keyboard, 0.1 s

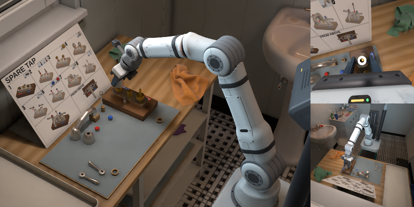R -129 1097 1336, -35 89 30, 65 0 76, 41. Base. Camera 1215, 1 67 74, 100 -1 0

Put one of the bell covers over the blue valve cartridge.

> f2 x10
